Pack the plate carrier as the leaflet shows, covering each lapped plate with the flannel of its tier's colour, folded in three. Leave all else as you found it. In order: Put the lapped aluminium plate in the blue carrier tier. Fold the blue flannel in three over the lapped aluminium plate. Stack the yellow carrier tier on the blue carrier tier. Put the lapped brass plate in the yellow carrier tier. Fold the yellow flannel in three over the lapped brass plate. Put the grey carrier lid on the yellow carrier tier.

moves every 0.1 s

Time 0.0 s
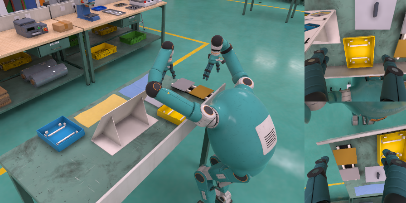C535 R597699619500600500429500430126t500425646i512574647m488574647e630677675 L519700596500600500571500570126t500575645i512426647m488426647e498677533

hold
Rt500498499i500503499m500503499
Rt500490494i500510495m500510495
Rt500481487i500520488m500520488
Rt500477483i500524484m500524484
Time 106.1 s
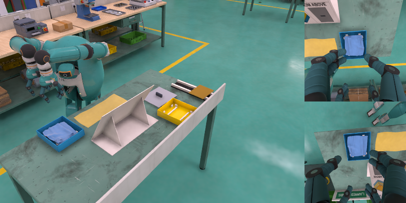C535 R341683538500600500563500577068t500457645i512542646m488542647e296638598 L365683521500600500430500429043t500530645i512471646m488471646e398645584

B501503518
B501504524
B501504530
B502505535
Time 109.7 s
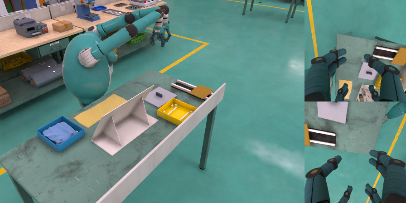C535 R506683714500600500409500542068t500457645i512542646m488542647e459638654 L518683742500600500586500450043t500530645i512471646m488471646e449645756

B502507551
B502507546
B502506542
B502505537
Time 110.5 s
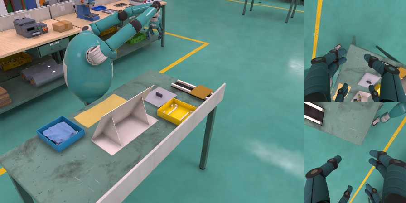C535 R498683745500600500403500522068t500457645i512542646m488542647e464638678 L503683775500600500595500469043t500530645i512471646m488471646e431645775

B501501510
B500501505
hold
hold
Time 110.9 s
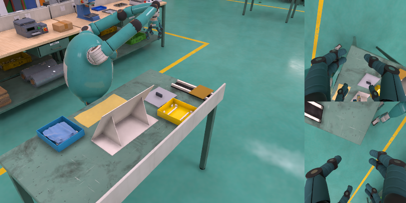C535 R497683747500600500402500521068t500457645i512542646m488542647e465638680 L502683777500600500595500470043t500530645i512471646m488471646e430645777

hold
hold
R504504486500505500500t500497500i500502500m500503500
R508508470500510500500t500489500i500511500m500511500
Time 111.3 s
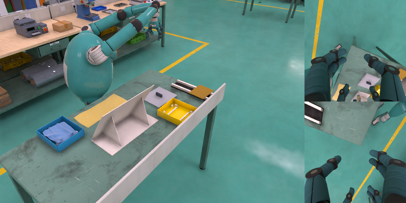C535 R498684743500600500403500526071t500456645i512543647m488543647e466637678 L502683777500600500595500470043t500530645i512471646m488471646e430645777

R512512457500515500500t500481500i500519500m500519500
R514515452500517500500t500481500i500521500m500521500e516493450
R514517451500518500500t500487500i500515500m500515500e512494450
R513516451500518501500t500490500e509496452
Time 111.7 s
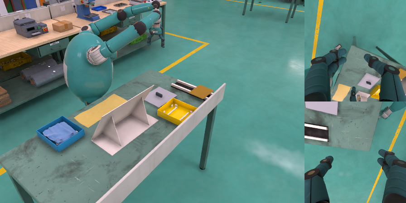C535 R504690723501600500413501549113t500435646i512565647m488565647e473634656 L502683776500600500595500470043t500530645i512471646m488471646e430645776

R514518451500518501500e508500455
R514518452500518500500t500497500e505502457
R514516451500518500500t500501500e502502458
R513515451500518500500t500501500e500503460
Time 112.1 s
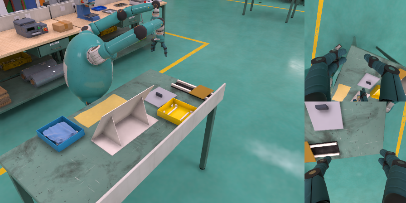C535 R510698702501600501429500571118t500432646i512567647m488567647e475634637 L502683776501600500595500470043t500530645i512471646m488471646e430645776

R513516451499518501500e499505462
R514515451499517501500e497505463
R513515449500518500500e494504462
R511514448500518500500
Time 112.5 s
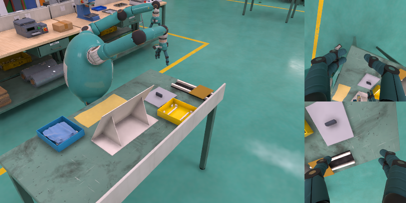C535 R515704680500600500450500587118t500432646i512567647m488567647e474636621 L502683777500600500595500470043t500530645i512471646m488471646e430645777

R511514448500518500500
R512516450500518500500
R513516450499518500500
R514516449499518500500e490507474
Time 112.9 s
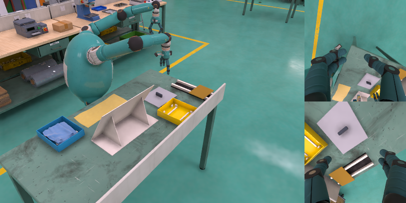C535 R520711658500600500475500597118t500432646i512567647m488567647e470641606 L502683777500600500595500470043t500530645i512471646m488471646e430645777

R514517449500518500500e490506477
R514516452500517500500
R514517451500518500500
R514516451500518500500
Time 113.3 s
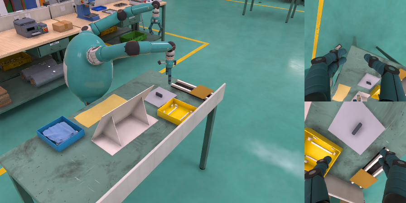C535 R526718637500600501502499600118t500432646i512567647m488567647e466644596 L502683777500600500595500470043t500530645i512471646m488471646e430645777

R514515451499518500500
R513516451499518500500
R514517452500518500500e497508492
R515519452500518500500e500508496
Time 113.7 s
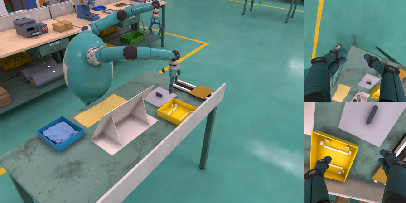C535 R532725616499600501529500596118t500432646i512567647m488567647e464649591 L502683776500600500595500470043t500530645i512471646m488471646e430645777

R515518452500517499500
R514517452499517500500
R512515453499517500500
R510514457500516499500
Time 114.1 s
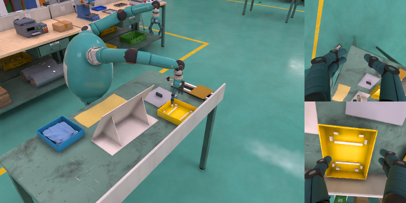C535 R538733595499600500552500586118t500432646i512567647m488567647e466654590 L502683777500600500595500470043t500530645i512471646m488471646e430645776

R508511464500513499500
R507507473499509500500
R505504485499505500500
hold
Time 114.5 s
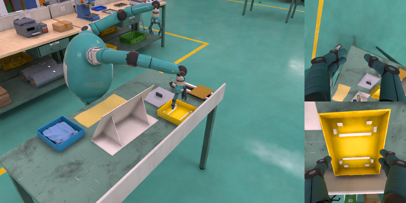C535 R540735586500600500562500579118t500432646i512567647m488567647e468659591 L502683777500600500595500470043t500530645i512471646m488471646e430645776

hold
R500500500
hold
hold
R500514501e503502503
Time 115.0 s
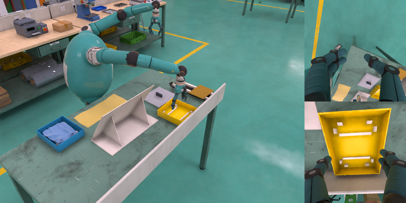C535 R540735586500600500561500579118t500432646i512567647m488567647e468659591 L502683777500600500595500470043t500530645i512471646m488471646e430645776

R500527500
R501535500
R501533500
R500529501
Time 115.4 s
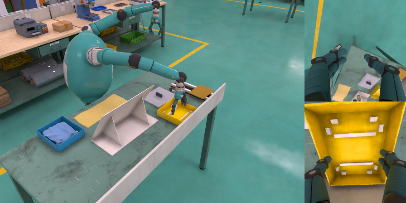C535 R540748586500600500561500579118t500432646i512567647m488567647e471664593 L502683777500600500595500470043t500530645i512471646m488471646e430645777

R500520500
R501510500
R501504500
hold
